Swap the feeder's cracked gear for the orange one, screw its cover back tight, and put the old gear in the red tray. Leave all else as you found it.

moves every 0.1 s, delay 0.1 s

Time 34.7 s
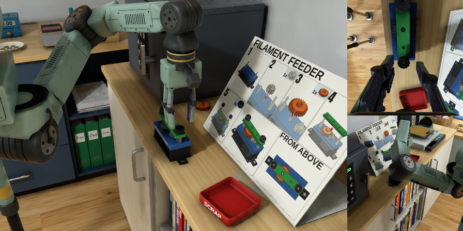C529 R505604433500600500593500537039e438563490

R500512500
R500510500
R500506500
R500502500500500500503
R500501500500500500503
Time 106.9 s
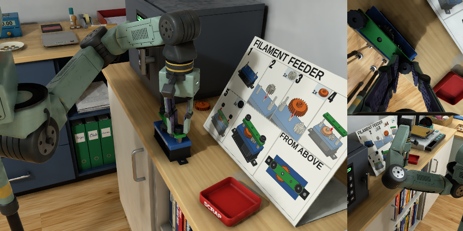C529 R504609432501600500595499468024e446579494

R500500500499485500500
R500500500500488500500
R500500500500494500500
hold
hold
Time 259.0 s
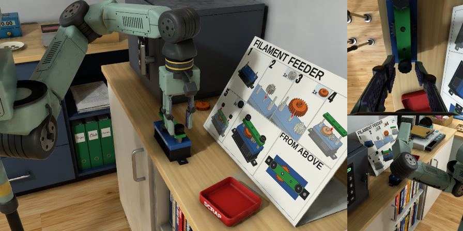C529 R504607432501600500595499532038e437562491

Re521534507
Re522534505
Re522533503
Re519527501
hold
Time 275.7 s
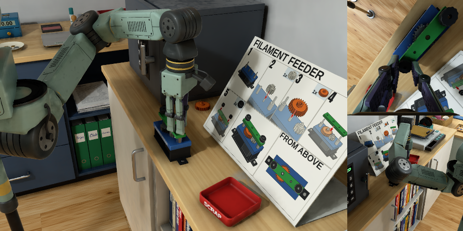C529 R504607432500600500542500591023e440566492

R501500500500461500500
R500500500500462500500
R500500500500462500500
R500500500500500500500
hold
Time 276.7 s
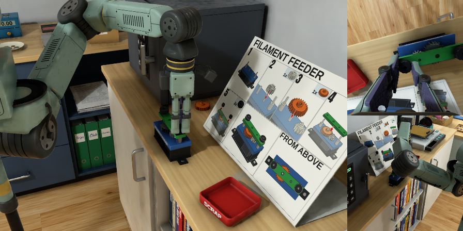C529 R504607432499600500486500599023e435557489

hold
hold
hold
hold
hold
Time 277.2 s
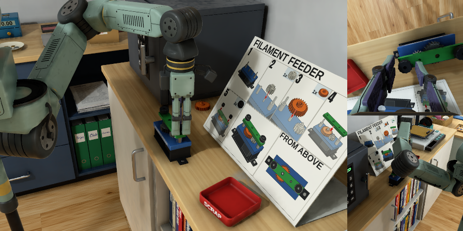C529 R504607432499600500486500599038e435557489

hold
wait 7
Re508515506
Re516529511
Re520534511
Re521534509
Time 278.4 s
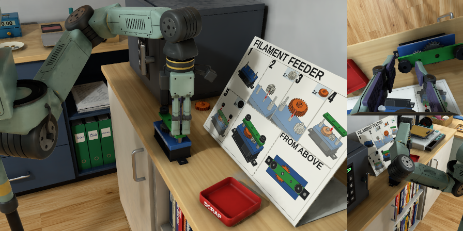C529 R504607432499600500486500599038e439564491

Re521533506
Re521533504
Re518528502
hold
hold
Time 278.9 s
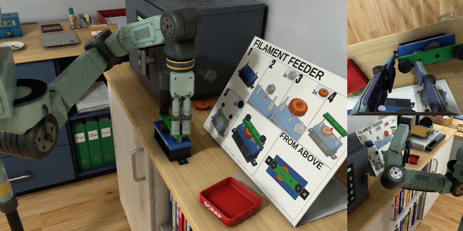C529 R504607432499600500486500599038e449581495

hold
R500500500500504500500
R500500500500515500500
R500500500500525500500
R500500500500528500500
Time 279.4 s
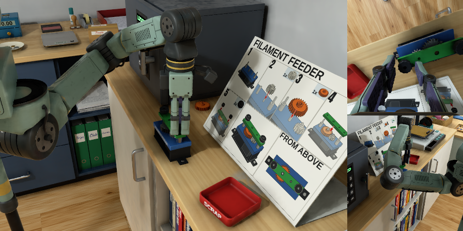C529 R504607432499600500501500600038e450583495

R500500500500528500500
R500500500501528500500
R500500500501527500500
R500500499500528500500
R500500500500528500500
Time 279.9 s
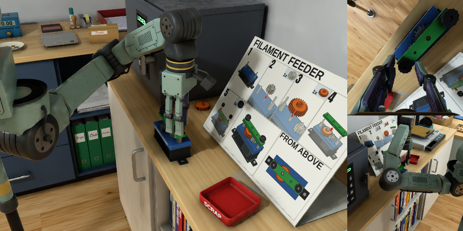C529 R504607432500600501551500586038e454588494

R500500500500528500500
R500500500500528500500
R500500500500528500500
R500500500500527500500
R500500500500528499500
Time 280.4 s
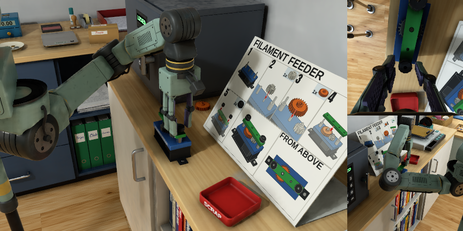C529 R504607432500600501588500548038e454588494

R500500500500528499500
R500500500500528500500
R500500500501528500500
R500500500501527500500
R500500500500528500500
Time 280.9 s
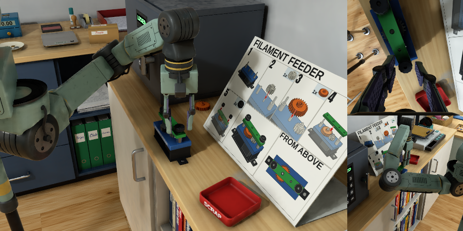C529 R504607432501600501600499497038e454589494

R501500500500528500500
R501500500500528500500
R500500500500528500500
R500500500500527500500
R500500500500528500500
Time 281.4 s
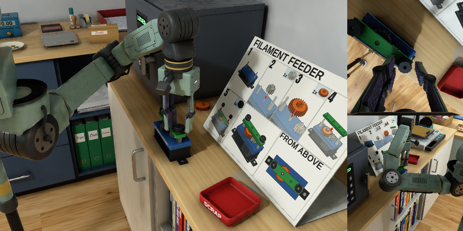C529 R504607432502600500585499447038e454589494

R500500500500528500500
R500500500500528500500
R500500500500527500500
R500500500500527500500
R500500500501528500500
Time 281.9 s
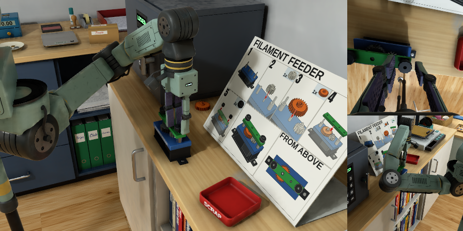C529 R504607432502600499547499412038e454590494

R499500500501528500500
R499500500500523500500
R500500500500513500500
hold
hold
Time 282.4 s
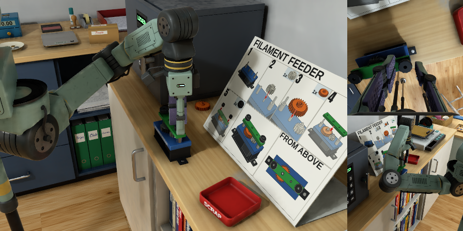C529 R504607432502600499511499401038e454590494

hold
hold
hold
hold
R500500500500500500462
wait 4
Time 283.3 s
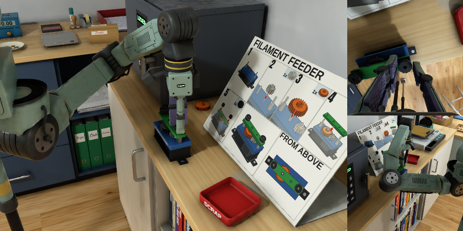C529 R504607432502600500511499401025e454590494

hold
hold
hold
hold
hold
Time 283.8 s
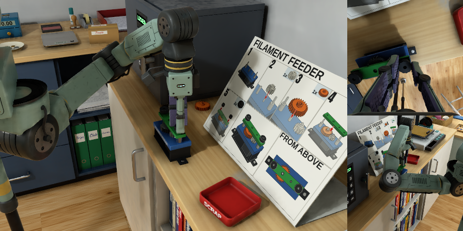C529 R504607432502600500511499401024e454590494

hold
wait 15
R500500500500494500500
R500500500500478500500
R500500500499465500500
R501500500499460500500
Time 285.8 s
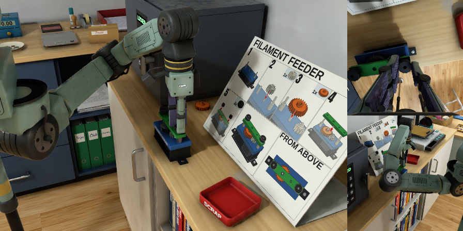C529 R504607432502600500525499403023e453588494

R500500500500461500500
R500500500500460500500
R500500501500459500500
R500500501499460500500
R500500500499460500500
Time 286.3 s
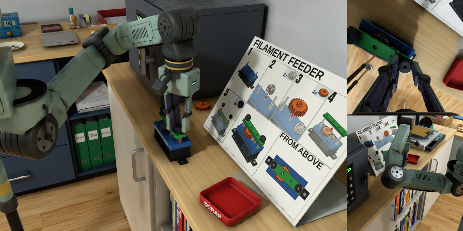C529 R504607432501600501584499446023e447578495

R500500500500460500500
R500500500500460500500
R500500500500459500500
R500500500500460500500
R500500501500461500500
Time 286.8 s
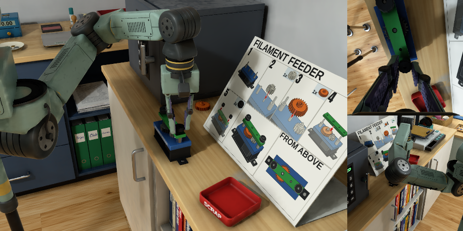C529 R504607432500600501598500519023e441567493

R500500500500460500500
R500500500500460499500
R500500500500461499500
R500500500500500500500
hold
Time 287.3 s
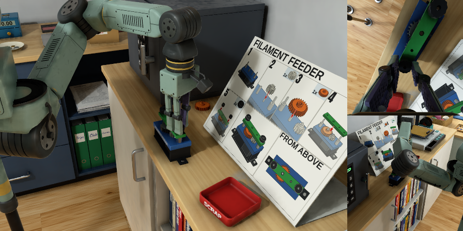C529 R504607432500600501559499581023e435556488

hold
hold
hold
R500500500500500500515
R500500500500500500514
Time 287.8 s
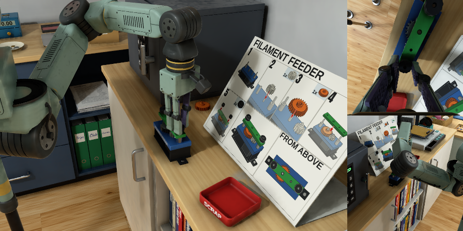C529 R504607432500600501570499571023e436558489

hold
hold
hold
hold
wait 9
Re509515506
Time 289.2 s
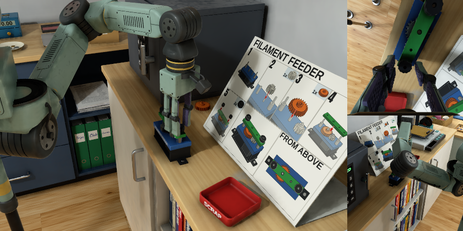C529 R504607432500600501570499571038e436558489

Re517529511
Re520534510
Re521535508
Re522535505
Re522533502
